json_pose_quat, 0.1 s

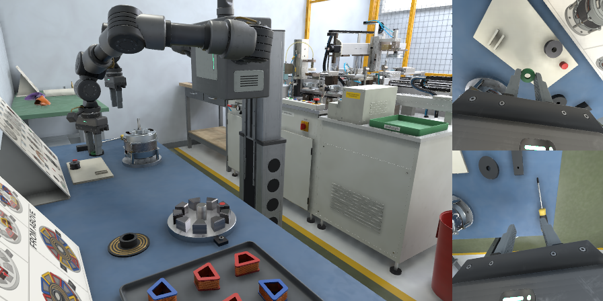R 440 -269 172, 0 1 -100, 26 -97 -1, 50. L 559 15 63, 1 0 -100, 58 -82 0, 28. Base. Camera 595 1175 390, -40 -87 -30, -91 42 -1
{"right": {"position": [0.440, -0.269, 0.172], "rotation": [0.003, -0.992, -0.129, -0.002], "gripper": 0.050}, "left": {"position": [0.559, 0.015, 0.063], "rotation": [0.001, 0.953, 0.302, 0.003], "gripper": 0.028}, "base": [0.000, 0.000, 0.000]}

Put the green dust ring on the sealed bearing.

{"right": {"position": [0.439, -0.269, 0.172]}, "left": {"position": [0.526, 0.016, 0.104], "rotation": [0.000, 0.953, 0.302, 0.001], "gripper": 0.000}}
